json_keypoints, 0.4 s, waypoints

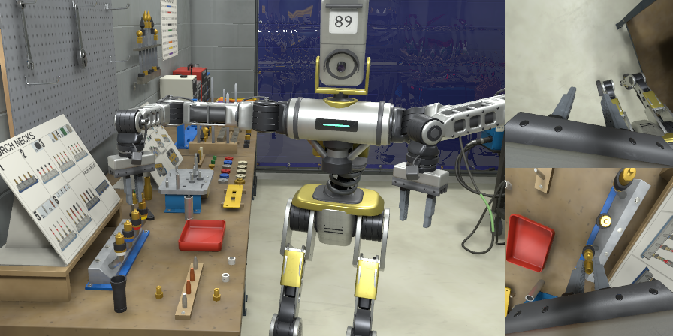R 397 -491 157, 0 0 -100, 79 -61 0, 15. L 375 223 183, 0 0 -100, -46 -89 0, 47. Base. Camera 1493 156 618, -92 -27 -29, -28 96 1
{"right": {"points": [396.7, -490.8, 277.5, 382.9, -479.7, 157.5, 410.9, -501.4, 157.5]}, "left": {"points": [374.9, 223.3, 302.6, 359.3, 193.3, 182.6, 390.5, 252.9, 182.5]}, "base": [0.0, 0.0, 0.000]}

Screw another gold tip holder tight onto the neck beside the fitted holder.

{"right": {"points": [395.7, -491.0, 272.2, 388.4, -484.6, 152.2, 404.2, -496.8, 152.2]}, "left": {"points": [374.8, 223.6, 302.5, 359.2, 193.6, 182.6, 390.3, 253.2, 182.5]}}
